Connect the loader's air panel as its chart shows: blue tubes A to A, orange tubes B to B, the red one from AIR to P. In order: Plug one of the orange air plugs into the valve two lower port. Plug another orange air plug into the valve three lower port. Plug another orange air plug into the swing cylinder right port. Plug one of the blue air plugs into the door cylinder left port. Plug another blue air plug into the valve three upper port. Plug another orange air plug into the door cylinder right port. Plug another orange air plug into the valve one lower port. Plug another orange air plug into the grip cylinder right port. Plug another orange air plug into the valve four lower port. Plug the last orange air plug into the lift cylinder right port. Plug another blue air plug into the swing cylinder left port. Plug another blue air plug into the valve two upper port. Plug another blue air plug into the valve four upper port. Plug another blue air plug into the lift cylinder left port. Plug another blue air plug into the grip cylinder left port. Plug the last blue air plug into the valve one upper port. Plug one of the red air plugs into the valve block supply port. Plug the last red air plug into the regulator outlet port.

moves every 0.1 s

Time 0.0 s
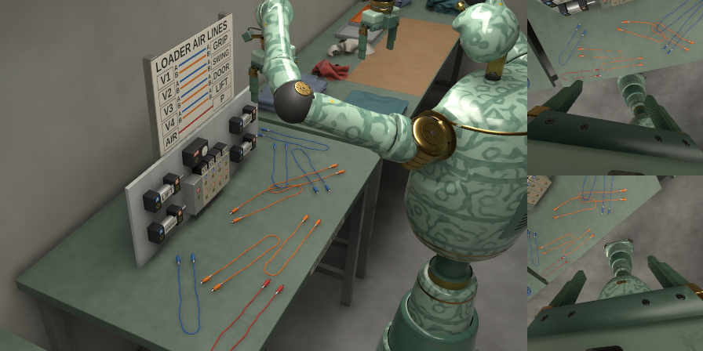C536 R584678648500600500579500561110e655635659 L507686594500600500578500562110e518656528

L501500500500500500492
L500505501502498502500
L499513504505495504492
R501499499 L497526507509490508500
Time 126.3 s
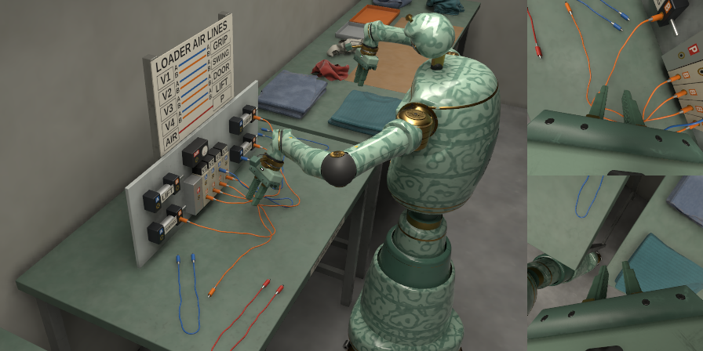C536 R598767782480598493469500595026e679730799 L493788607458587473444499583026e552724562

L510508444501466497500
L509507449501469498500
L508506456501473499500
L506504467501480499500
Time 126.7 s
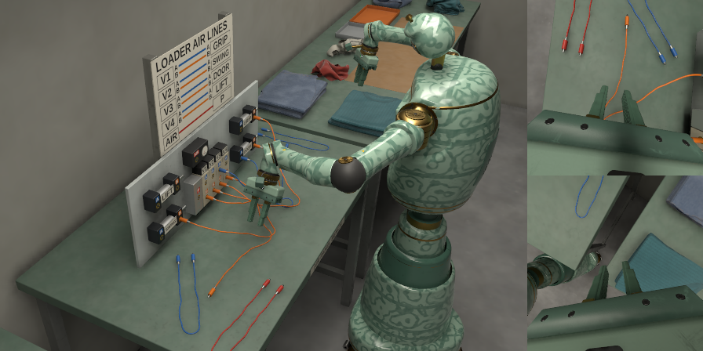C536 R598767782480598493469500595026e679730799 L496791586476589460413499550026e557724557

L504502479501487499500
L502501490500494499500
L501500497500498500500
hold
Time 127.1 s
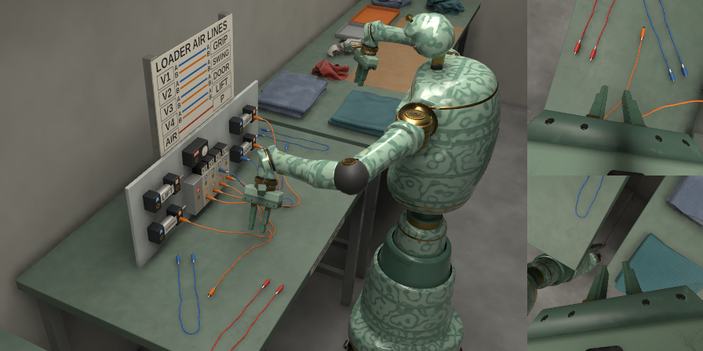C536 R598767782480598493469500595026e679730799 L497792580482589459408500539026e559725556

hold
B500501500
B502507500
B505519500
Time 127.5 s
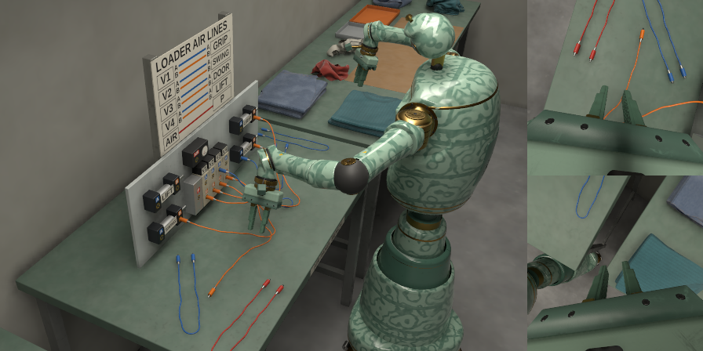C536 R598767781480598493469500595026e678730798 L496792579482589458408499539026e558725555

B509532500
B512543500
B513551500
B514557499
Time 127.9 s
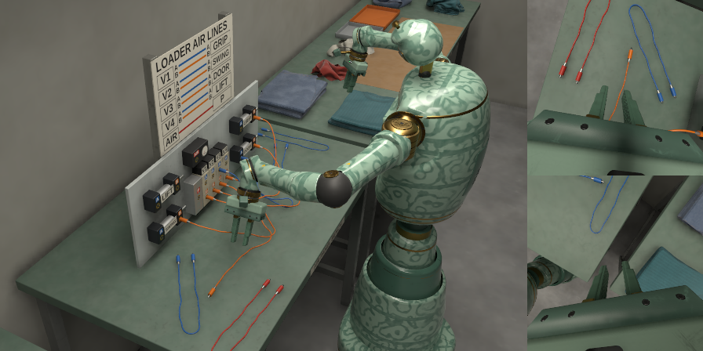C536 R584767766480598493469500595026e666730785 L483792564482589459408499539026e546725542

B515558499
B515555500
L500500500 B513548500
B511539500
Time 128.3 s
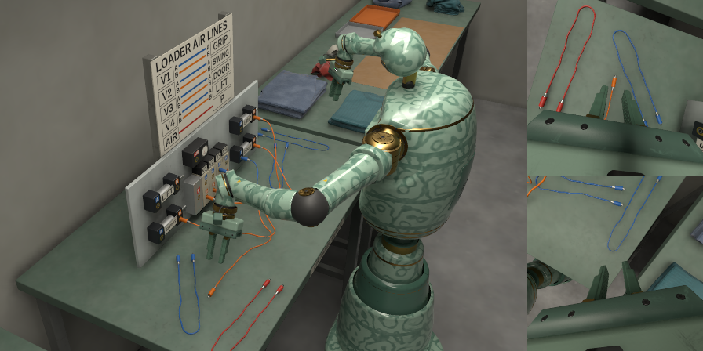C536 R568767748480598494469500595026e650730767 L467793547482589459408500539026e530725524

B507527500
B503513500
hold
hold
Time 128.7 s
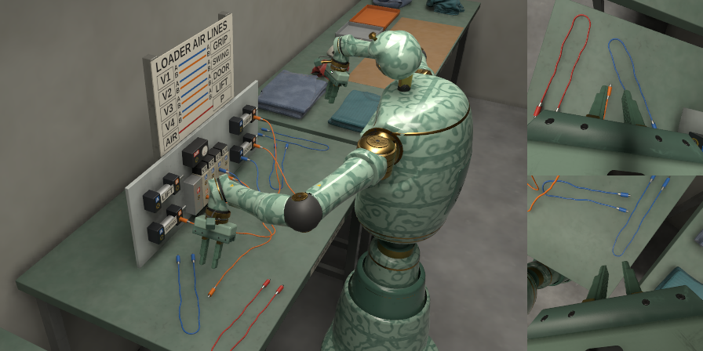C536 R565767745480598493469500595026e645730762 L464792543482589459408499539026e525725519

hold
hold
hold
hold
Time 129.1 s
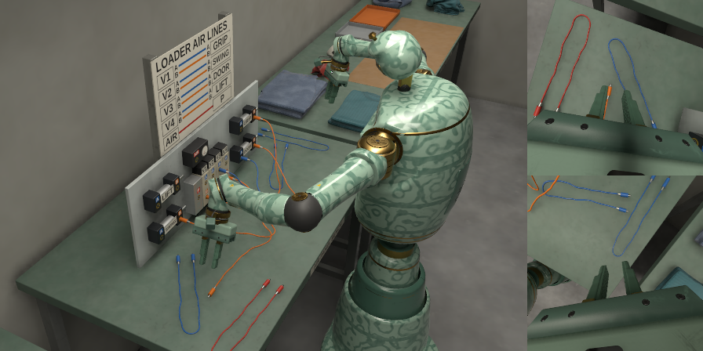C536 R565767745480598493469500595026e646730762 L464792543482589459408499539026e525725519

hold
hold
hold
L501506500
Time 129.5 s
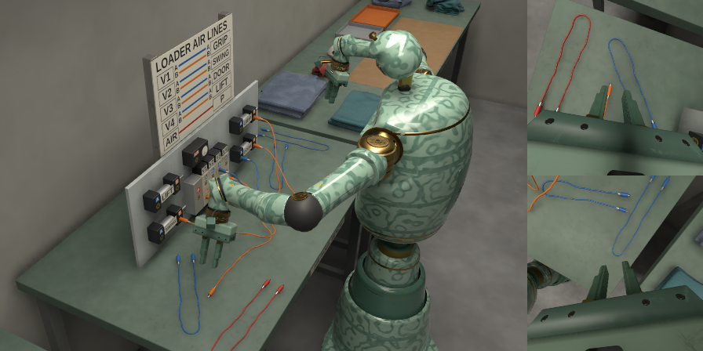C536 R565767745480598493469500595026e646730762 L464792543482589459408499539026e525725519

L502514500
L503522499
L503525499
L503521500500500500500
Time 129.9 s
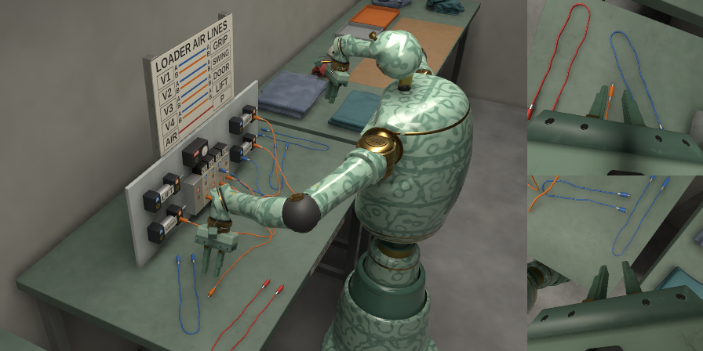C536 R565767745480598493469500595026e646730762 L465802543482589458408500539026e524726520

L502515500
L502507500
L501502500
hold
hold
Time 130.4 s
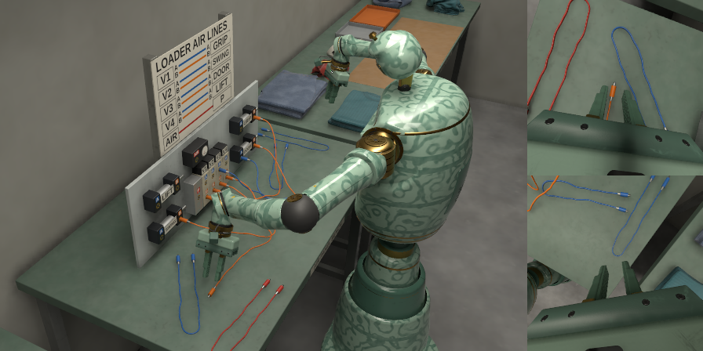C536 R565767745480598493469500595026e646730762 L465805543482589458408500539026e524727521

L500505500
L500512500500500499500
L501520500
L500524500
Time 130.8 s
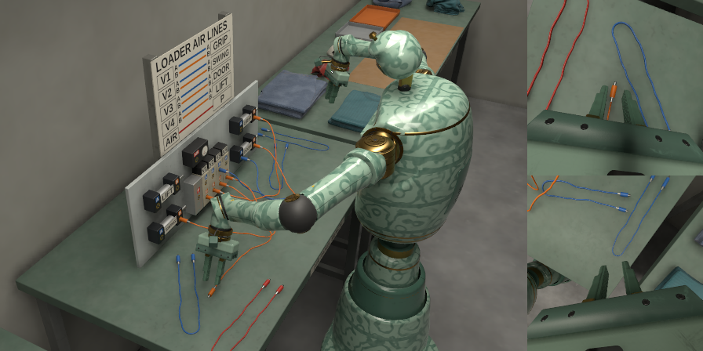C536 R565767745480598493469500595026e646730762 L465810543483589458408501539026e522729522

L501523500
L501518500
L501513500
L500509500
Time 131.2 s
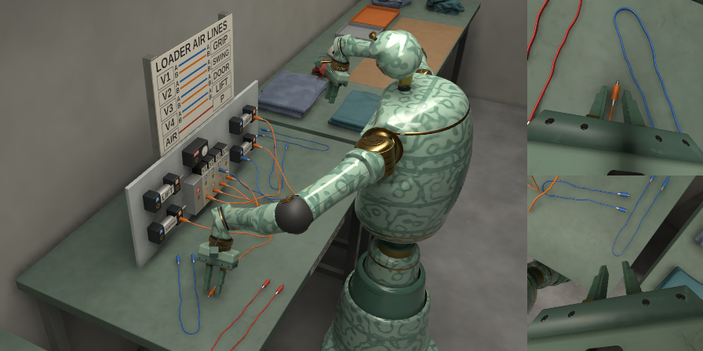C536 R565767745480598493469500595026e646730762 L465818543483589458408501539026e520731524

hold
L500502500500500500492
hold
hold
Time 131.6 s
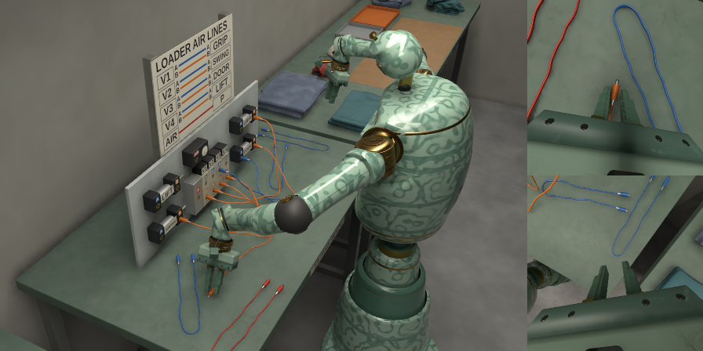C536 R566767745480598493469500595026e646730762 L465819543482589458408500539018e520732525

L501502499501500500492
hold
L501502499500500499495
hold
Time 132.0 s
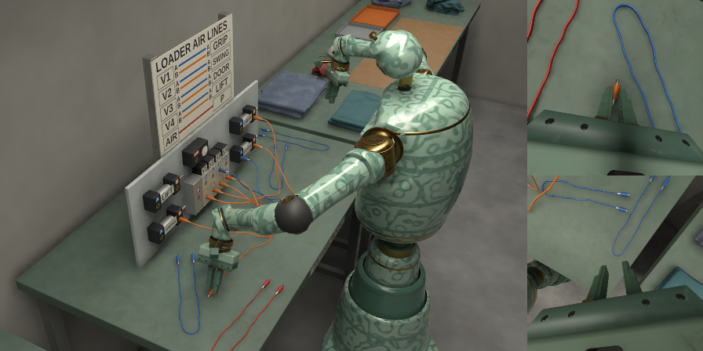C536 R566767745480598493469500595026e646730762 L465819543482589458408500539011e520732525

hold
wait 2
L501493499
L501482499
L499466502500502500500
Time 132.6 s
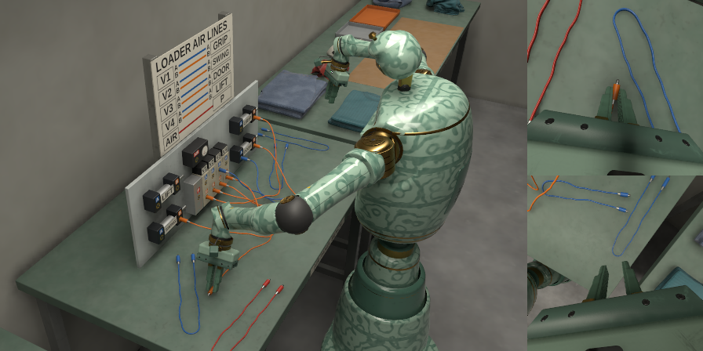C536 R565767745480598493469500595026e646730762 L465815543483589459408501539011e521731523

L498454504500505500500
L498446507500509500500
L497442510500512500500
L495441513499515500500
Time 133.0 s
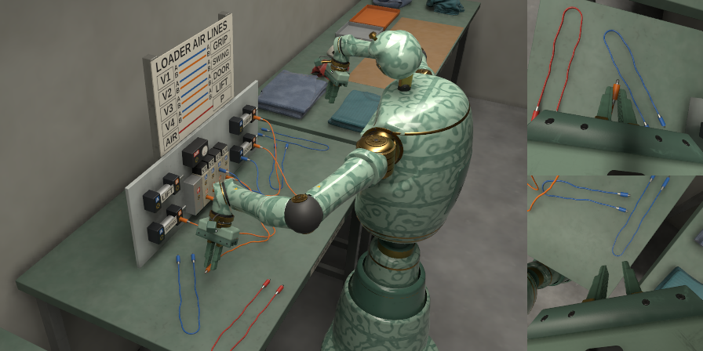C536 R565767745480598493469500595026e646730762 L464794546477590462414500551011e526726518

L494443515499519500500
L493452521500525500500
L492463526500530500500
L491476528500533500500
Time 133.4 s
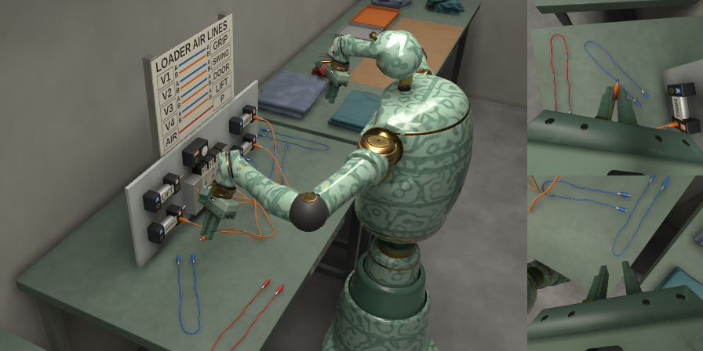C536 R566767745480598493469500595026e646730762 L462774555465589471437500577011e528723516

L491485529500534500500
L491489529500534500500
L491487528501533500500e498495500
L491481528501533500500e497493502
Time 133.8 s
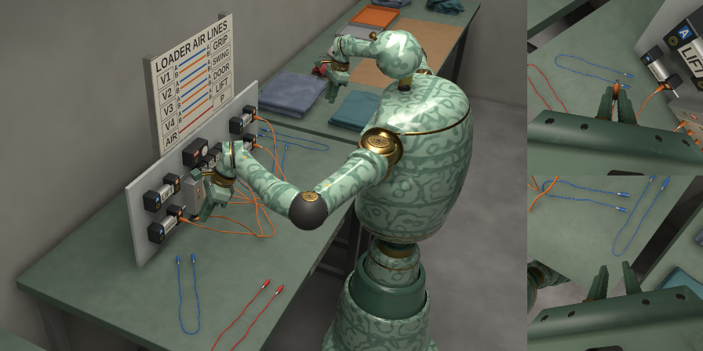C536 R565767745480598493469500595026e646730762 L458768567456590491481500598011e528722517

L491473529501534501500
L490468529500534501500
L487466529500532500500
L479479529500525500500
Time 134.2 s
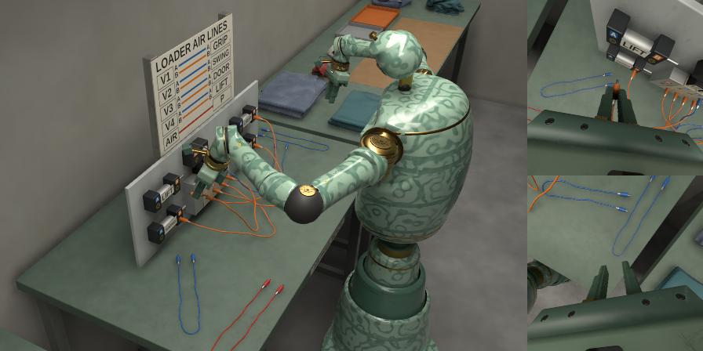C536 R566767745480598493469500595026e646730762 L453755579457589513530500596011e524719520

L473494527501518500500
L476505518500509500500
L484507509500503501500
L492505503
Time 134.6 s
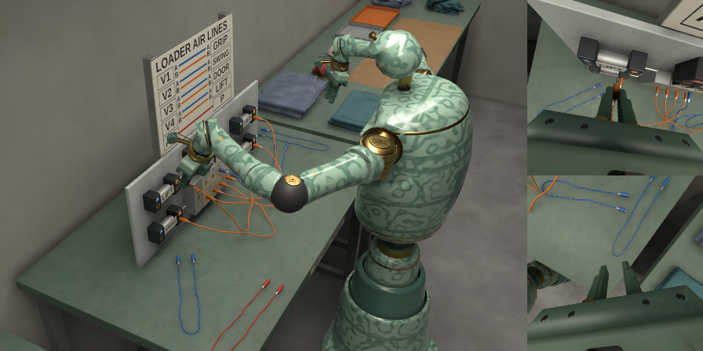C536 R565767745480598493469500595026e646730762 L443755588461590521545500589011e517718528

hold
L500501500
hold
L500500500
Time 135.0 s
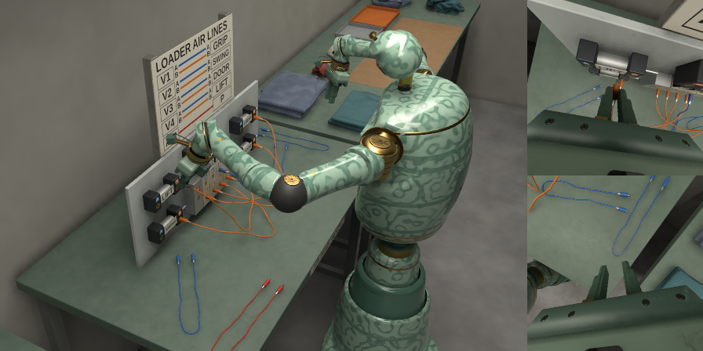C536 R565767745480598493469500595026e646730762 L443756588460589521545500589011e517718528

hold
hold
hold
hold
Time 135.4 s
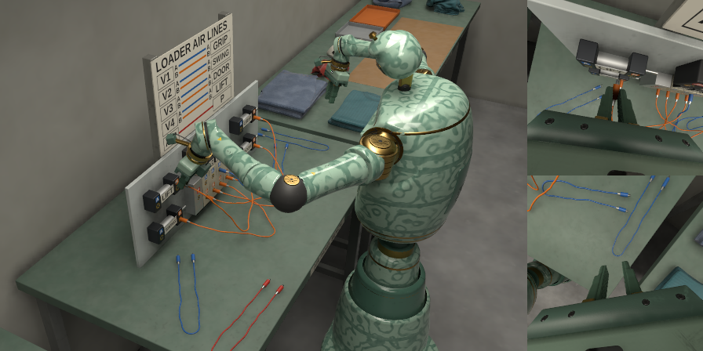C536 R565767745480598493469500595026e646730762 L443756588460589521545500589011e517718528

L501505504
L502511508
L504517512
L505520514
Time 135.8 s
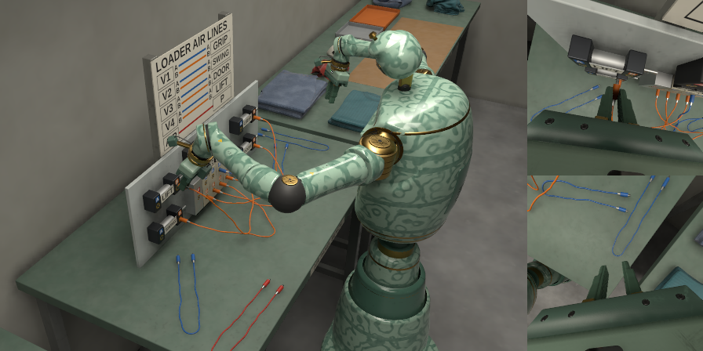C536 R565767745480598493469500595026e646730762 L443760591460589520545500589011e516719529

L505520514501500501500
L503517512e496501505
L500511509
L497505507
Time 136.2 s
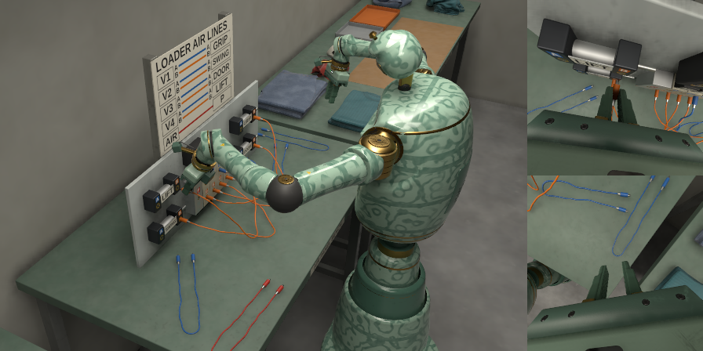C536 R565767745480598493469500595026e646730762 L444767596459589521545500589011e514720531

L496503505
L494500504
L493499503
L493499504
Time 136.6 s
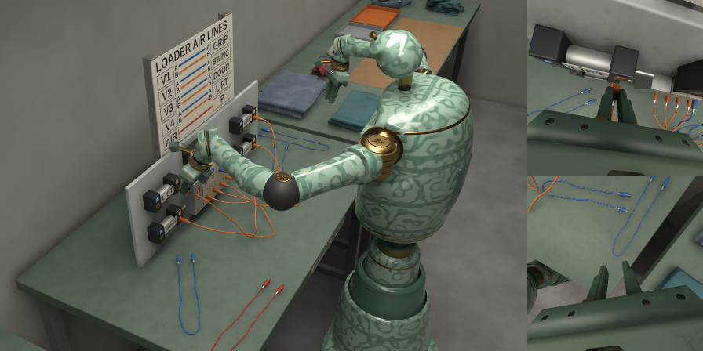C536 R565767745480598493469500595026e646730762 L442768599459589521545499589011e513720534

L491500504
L488500505
L489500505
L491500504
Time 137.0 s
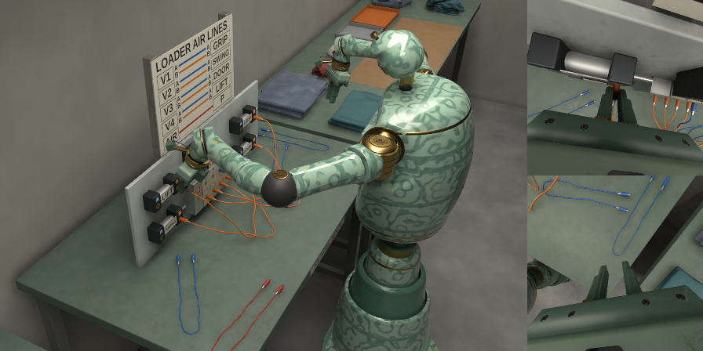C536 R566767745480598493469500595026e646730762 L440768599461590521545499589011e511720536

hold
hold
hold
L497500500
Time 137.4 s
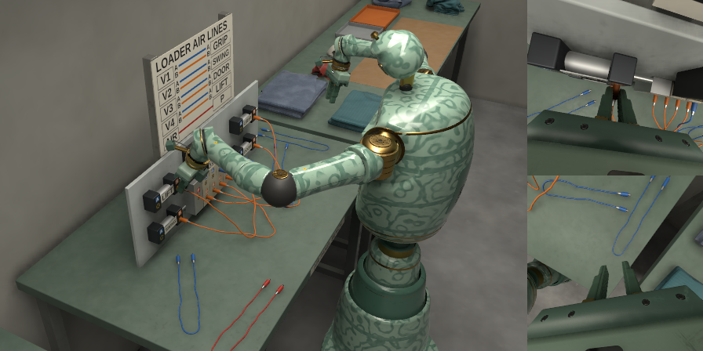C536 R566767745480598493469500595026e646730762 L440768599460590521545500589011e511720537

L502500499
L502499499
L502499499
hold
hold
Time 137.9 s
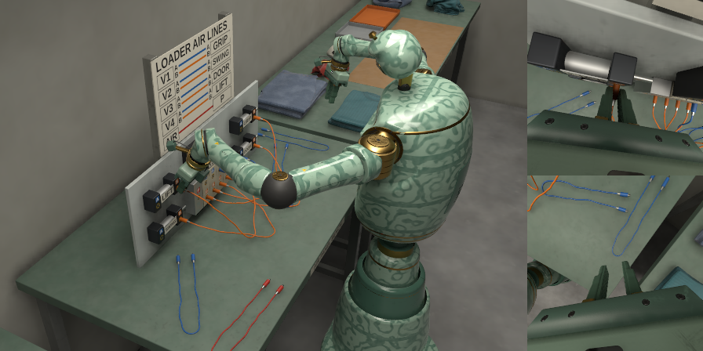C536 R565767745480598493469500595026e646730762 L440768600459589521545500589011e512721535

L502499499500500500511
hold
L502499499
hold
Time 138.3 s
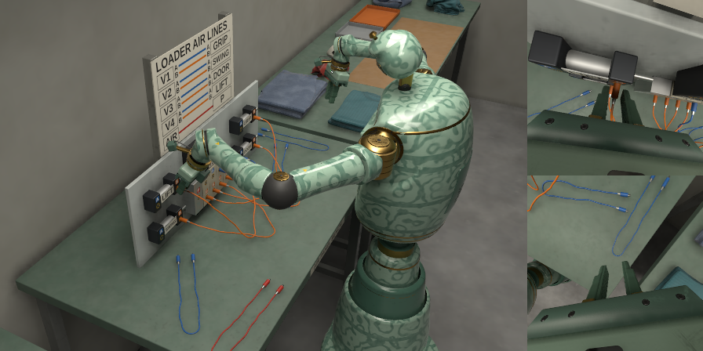C536 R566767745480598493469500595026e646730762 L441768599459589521545500589022e512721535

L501499500
L504494498
L509486495
L516476489500502500500
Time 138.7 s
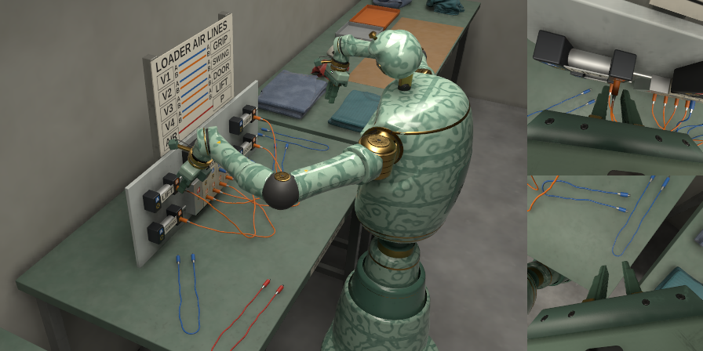C536 R565767745480598493469500595026e646730762 L442765598459589521545499589022e513720533

L519472482499506500500
L514483471500515500500
L506497461500525499504
L500507456500530499500
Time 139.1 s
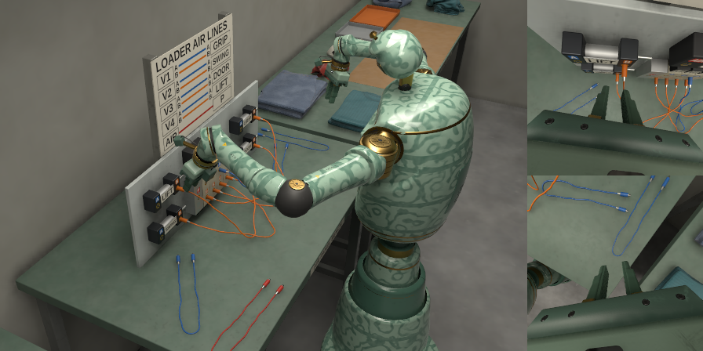C536 R566767745480598493469500595026e646730762 L448759587464589529563500578026e521720524

L498511457500531500500
L497515459500531500500
L496521462499529500500
L491534476500520500500
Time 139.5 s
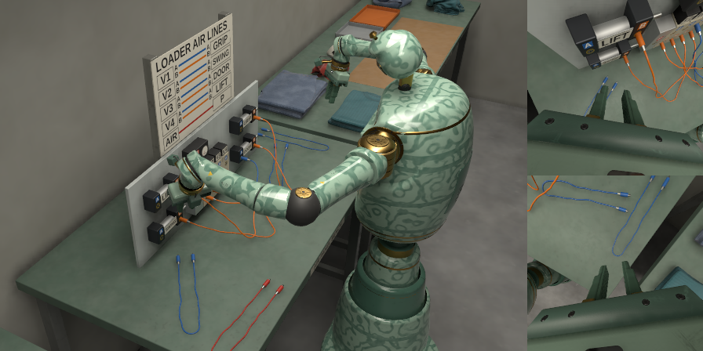C536 R566767745480598493469500595026e646730762 L446765569481589541590500543026e524722520

L488546490500511500500
L488547500
L490541504499501501500e490508511
L493529504
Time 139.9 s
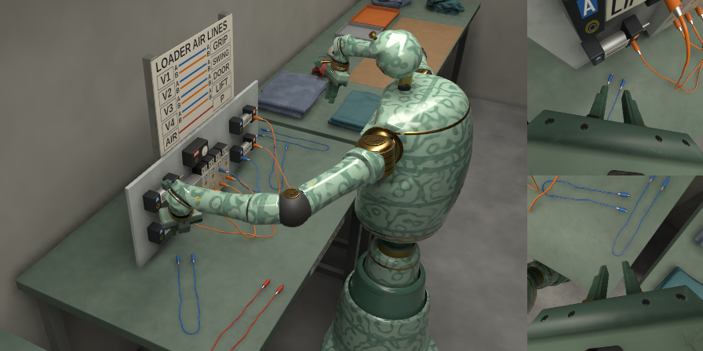C536 R565767745480598493469500595026e646730762 L442784568486589543594499533026e519727526

L495518503
L498509502
hold
hold
